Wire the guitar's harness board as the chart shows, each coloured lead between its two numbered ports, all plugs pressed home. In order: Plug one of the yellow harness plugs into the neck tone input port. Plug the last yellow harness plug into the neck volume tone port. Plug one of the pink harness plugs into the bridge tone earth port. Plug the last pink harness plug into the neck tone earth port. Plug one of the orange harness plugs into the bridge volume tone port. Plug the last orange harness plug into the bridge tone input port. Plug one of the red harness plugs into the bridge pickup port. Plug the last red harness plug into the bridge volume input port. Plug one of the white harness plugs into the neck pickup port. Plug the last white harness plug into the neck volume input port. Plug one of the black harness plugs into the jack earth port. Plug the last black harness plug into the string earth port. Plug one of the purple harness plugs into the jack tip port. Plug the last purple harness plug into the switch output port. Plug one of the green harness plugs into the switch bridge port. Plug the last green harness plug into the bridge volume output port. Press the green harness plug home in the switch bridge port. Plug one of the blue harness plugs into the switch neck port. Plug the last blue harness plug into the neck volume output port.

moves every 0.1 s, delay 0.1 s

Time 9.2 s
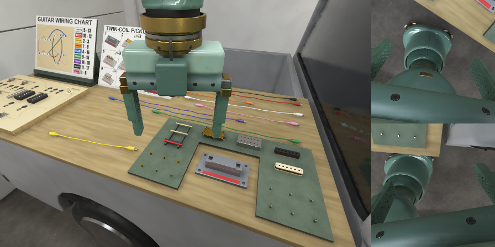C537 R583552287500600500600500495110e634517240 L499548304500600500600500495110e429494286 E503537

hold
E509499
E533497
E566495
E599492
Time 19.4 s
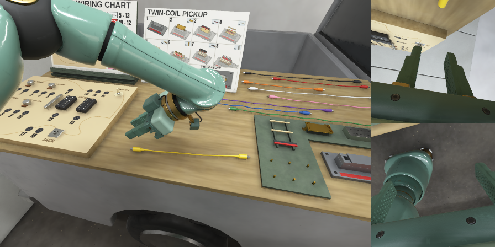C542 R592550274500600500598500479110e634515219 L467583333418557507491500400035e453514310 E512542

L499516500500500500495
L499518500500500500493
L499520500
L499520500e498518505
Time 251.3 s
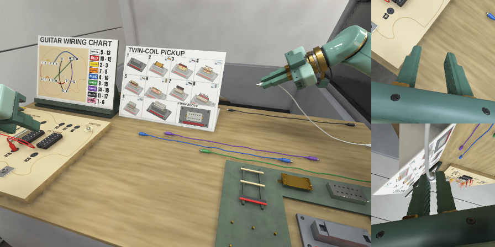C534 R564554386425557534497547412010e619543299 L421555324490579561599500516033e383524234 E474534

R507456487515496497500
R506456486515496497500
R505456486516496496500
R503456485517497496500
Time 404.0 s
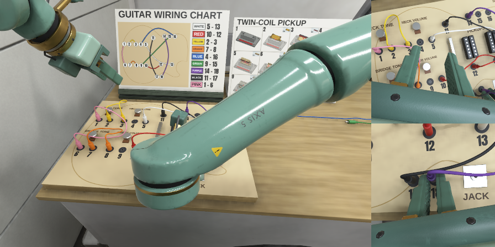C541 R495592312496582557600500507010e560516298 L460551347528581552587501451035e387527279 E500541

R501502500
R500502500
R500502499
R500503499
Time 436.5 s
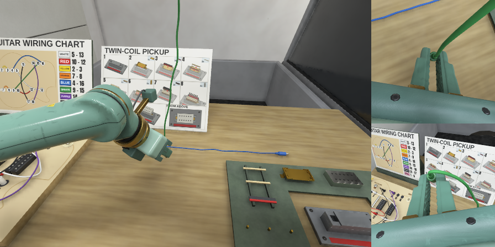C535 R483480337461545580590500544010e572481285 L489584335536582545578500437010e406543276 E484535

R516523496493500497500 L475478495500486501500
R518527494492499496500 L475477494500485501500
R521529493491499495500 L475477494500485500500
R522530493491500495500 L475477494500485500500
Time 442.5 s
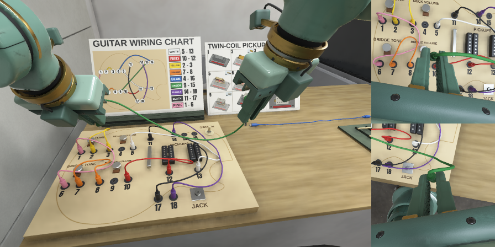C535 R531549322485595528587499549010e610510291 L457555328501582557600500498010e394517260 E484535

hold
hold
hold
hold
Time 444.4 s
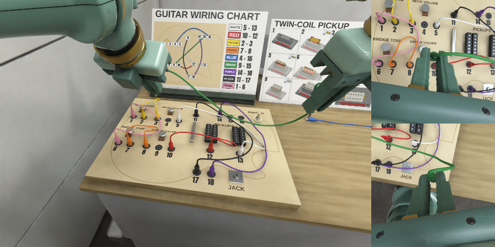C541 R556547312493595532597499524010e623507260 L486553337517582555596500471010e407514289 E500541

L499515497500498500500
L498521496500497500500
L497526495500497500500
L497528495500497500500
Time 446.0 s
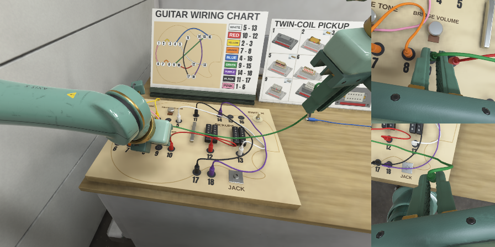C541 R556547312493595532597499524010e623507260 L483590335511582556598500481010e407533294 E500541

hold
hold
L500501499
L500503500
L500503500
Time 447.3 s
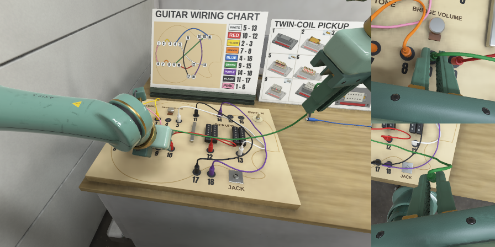C541 R556547312493595532597499524010e623507261 L484594335511582556598500481010e407536295 E500541

L500506500
L500507500
L500508500
L500508500
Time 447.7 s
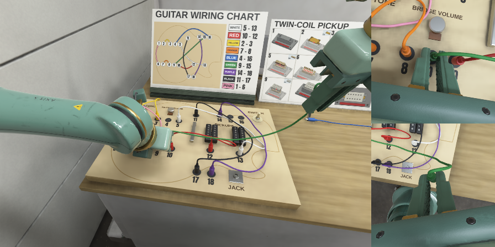C541 R556547312493595532597499524010e623507261 L484594335511581557598500481010e407536295 E500541

L500507500
hold
hold
hold
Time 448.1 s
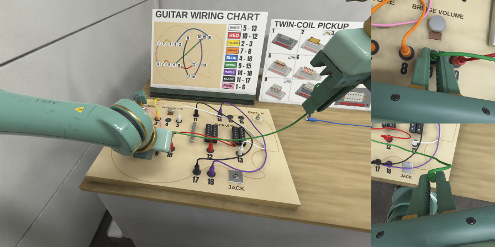C541 R556547312493595532597499524010e623507261 L484595335511581557598500481010e407537295 E500541

L500505500
L500503500
L500501500
L500500500
L500499500
L500498500
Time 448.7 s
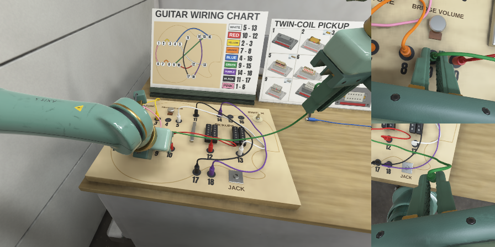C541 R556547312493595531597499524010e623507260 L484595335511582556598500481010e407537295 E500541

L500497500
hold
hold
L500499500
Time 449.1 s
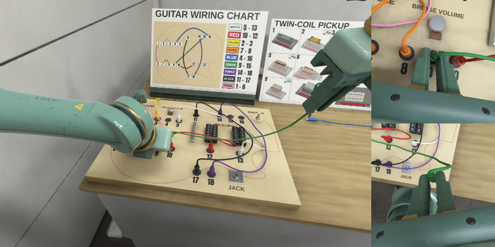C541 R556547312493595531597499524010e623507260 L484595335511582556598500481010e407536295 E500541

L500500500501500500515
L500500500501500500512
hold
hold
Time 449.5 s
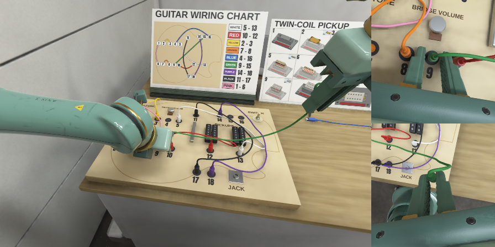C541 R556547312493595532597499524010e623507260 L484595335511582556598500481022e407537295 E500541

hold
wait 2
L499498498
L499495496
L499491493
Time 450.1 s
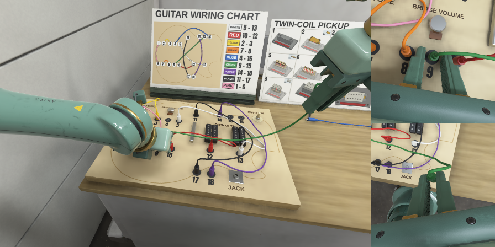C541 R556547312493595531597499524010e623507260 L483595334511582556598500481022e407537295 E500541

L499487491
L498481489
L498476489
L498472492500501500500
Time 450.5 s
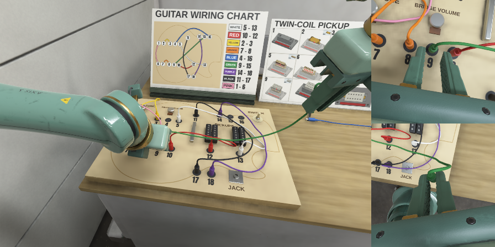C541 R556547312493595531597499524010e623507260 L483588330511582556598500481022e406533294 E500541

L498469496499503501505
L498468502499506501500
L498468507498509501500
L498471512498512501500
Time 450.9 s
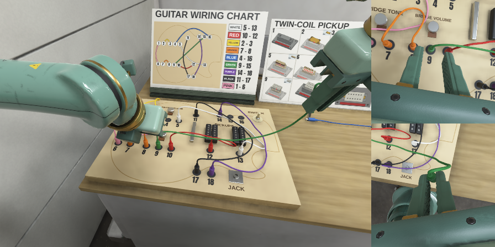C541 R556547312493595532597499524010e623507260 L482575330514582555597500474027e403525291 E500541

L498473516498514501500
L497475518498516501500
L496476518498517501505
L497477517498517501500
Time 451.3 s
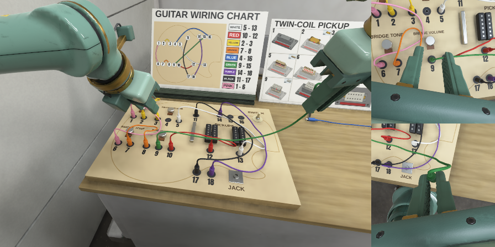C541 R556547312493595532597499524010e623507260 L481564337524585548589501454032e399524288 E500541

L497478517498516501500
L498481514498514501500
L498485511499511500503
L498489507500507500500
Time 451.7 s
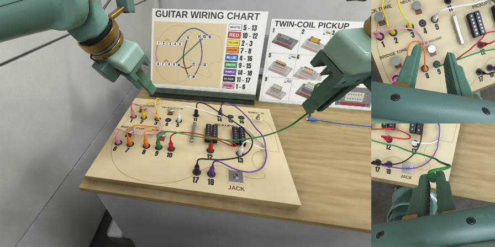C541 R556547312493595532597499524010e623507260 L480555344533586538576500435035e400524288 E500541

L498493504500505501500
L499496502
hold
hold
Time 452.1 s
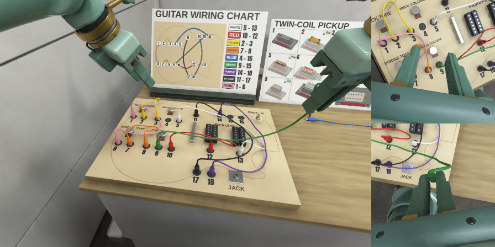C541 R556547312493595532597499524010e623507260 L479552345534587536572500430035e401524289 E500541

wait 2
R499500503
R498500507501501500500
R497500513503502500500
R496500519504502501500
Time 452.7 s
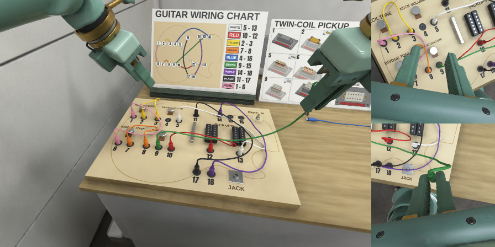C541 R556547313493595532597499523010e622507261 L479552346534587536572500431035e401524289 E500541

R494501525505502501500
R493501529506503501500
R492501532507504501500
R492501534507504501500
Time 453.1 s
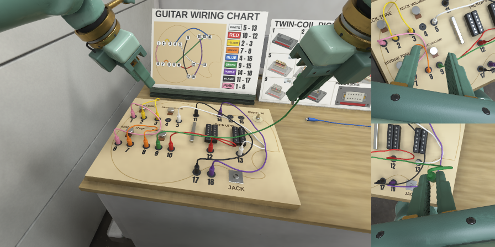C541 R553548324494592538598499519010e619507266 L479552346534587536572500431035e401524289 E500541

R492502535507504501500
R492502535507503502500
R492501535507503502500
R492500535507504501500
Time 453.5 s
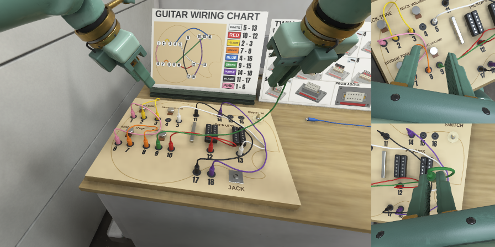C541 R550549339494588547599499514010e613508273 L479552346534587536572500431035e401524289 E500541

R491502533506504501500
R491505531506503501500
R492510529505503501500
R493514526504503501500
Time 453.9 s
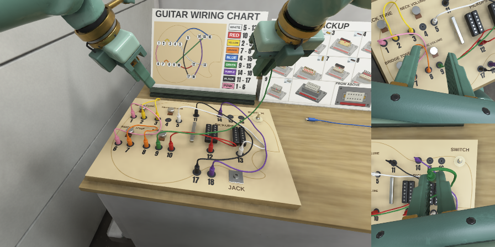C541 R546550353496584554600499509010e607509280 L479552346534587536572500431035e401524289 E500541

R493519524503503500500
R492523521
R492525518501502500500
R494527515501502500500
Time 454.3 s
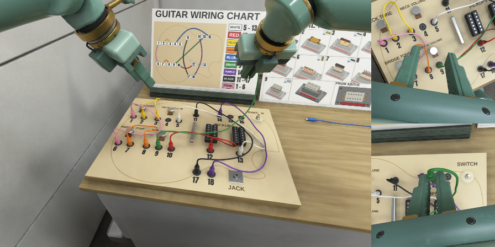C541 R543558364498582557600500504010e601513287 L479552346534587536572500431035e401524289 E500541

R496529511
R497531507500501500500
R498532504
R498532501
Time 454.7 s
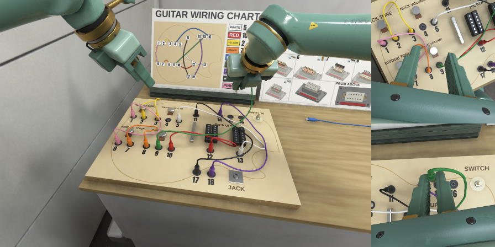C541 R541571370499582557600499502010e597520291 L479552345534587536572500431035e401524289 E500541

R498530498
R499528496
R499523496
R500518496
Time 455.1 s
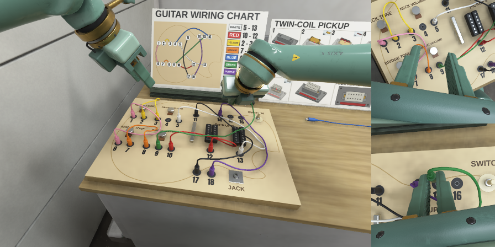C541 R540585369499582557600499502010e597526293 L479552345534587536572500431035e401524289 E500541

R500511496
R500507496
R500503498
hold
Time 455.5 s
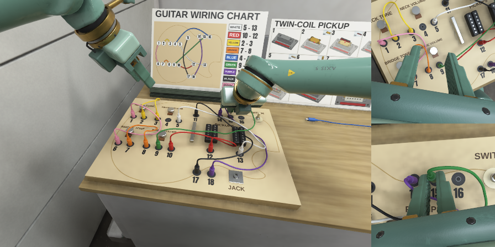C541 R540590368499582557600499502010e597529294 L479552346534587536572500431035e401524289 E500541

hold
hold
R500501499
R501502500
R501503500
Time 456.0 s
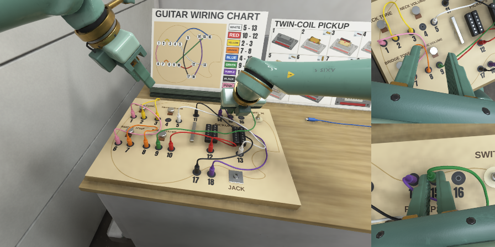C541 R540591368499582557600499502010e597529294 L479552346534587536572500431035e401524289 E500541

R500503500
R500502499
R500502499
R500503499
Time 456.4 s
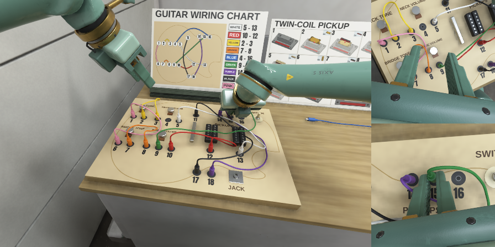C541 R541592368499582557600499502010e597530294 L479552346534587536572500431035e401524289 E500541

R500503500
R500503500
R500504499
R500505499
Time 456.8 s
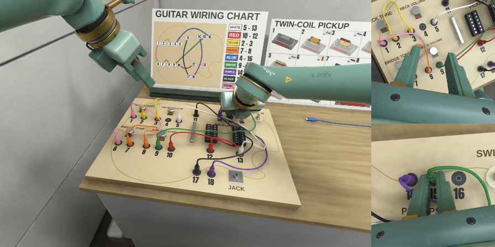C541 R541594368499582558600499502010e597531294 L479552346534587536572500431035e401524289 E500541

R500505499
R500506499
R500508499
R500508499
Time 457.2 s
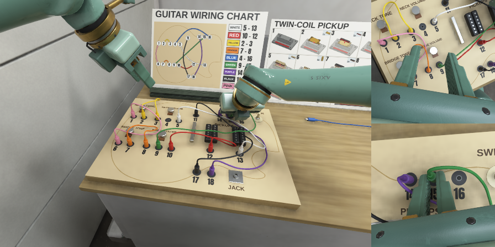C541 R541595369499581558600499502010e597532295 L479552346534587536572500431035e401524289 E500541

R500508499
R500506499
hold
hold
R500503499
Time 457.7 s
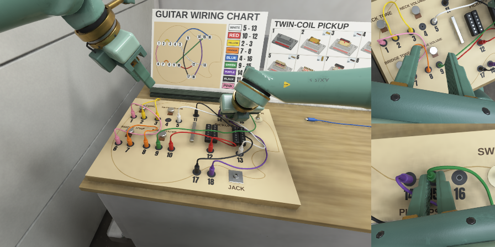C541 R541596369499581558600499502010e597532295 L479552346534587536572500431035e401524289 E500541

R500501499
R500500499
R500498499
R500497499
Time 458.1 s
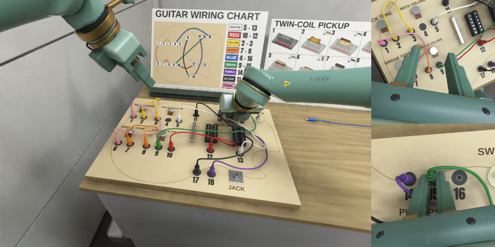C541 R541596368499582558600499502010e597532294 L479552345534587536572500431035e401524289 E500541

R500496499
hold
hold
R500497499
R500499499501500500514
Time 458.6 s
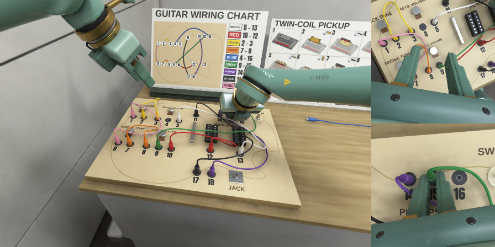C541 R541596368499582557600500502010e597532294 L479552345534587536572500431035e401524289 E500541

R500499499501500500512
hold
hold
hold
hold
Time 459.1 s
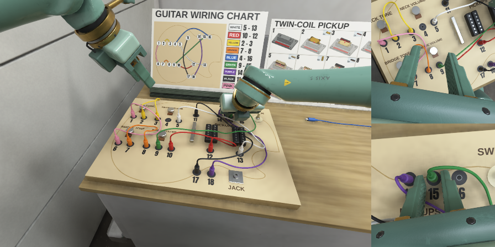C541 R541595368499582557600500502022e597532294 L479552346534587536572500431035e401524289 E500541

hold
R500498498
R500495496
R500491494
R500488492
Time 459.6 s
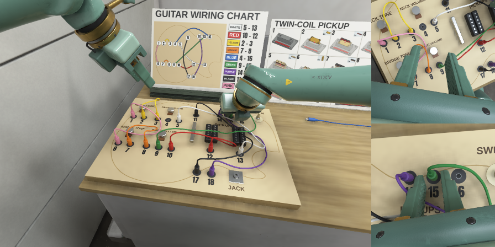C541 R541594367499582557600500502022e597531294 L479552346534587536572500431035e401524289 E500541

R501484489
R501479487
R503475486
R505473486500499500500
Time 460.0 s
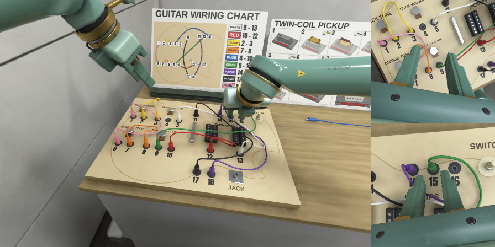C541 R541587363499582558600500502022e600527292 L479552346534587536572500431035e401524289 E500541

R508472483500498500500
R511471481500498500500
R513470478500497500500
R515470476500497500504
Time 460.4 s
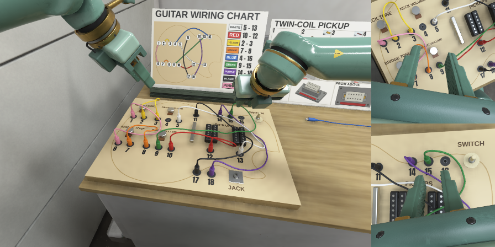C541 R545574355497581558600500505022e606520286 L479552346534587536572500431035e401524289 E500541

R516471475500496500500
R517472475500496500497
R517472475500496500500
R517473475500497500500
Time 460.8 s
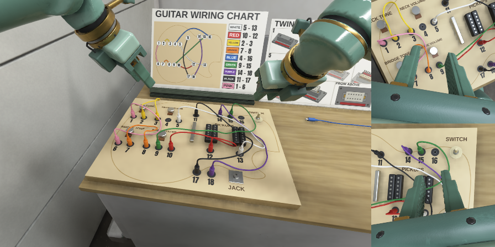C541 R552562344494581558599500511023e616516276 L479552346534587536572500431035e401524289 E500541

R515477479500497500500
R512482484
R508487489500498500500
R505491492500499500504
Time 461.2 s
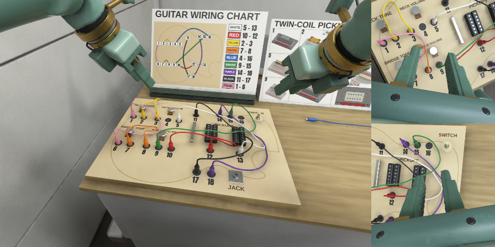C541 R558553336491581559599500514023e623514266 L479552346534587536572500431035e401524289 E500541

hold
R501498499500500500497
hold
hold
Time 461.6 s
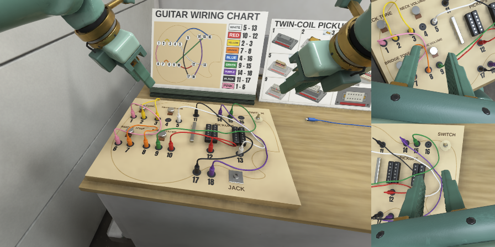C541 R558551335491581558599500515024e624514264 L479552346534587536572500431035e401524289 E500541

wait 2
B500499500
B500493501
R500500499 B500486503
B500478504
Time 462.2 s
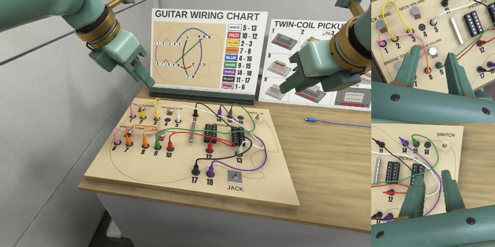C541 R559551335491581558599500515024e624514264 L479552346535587536572500431035e401524289 E500541

B501471505
B501464506
B501458507
B501452509
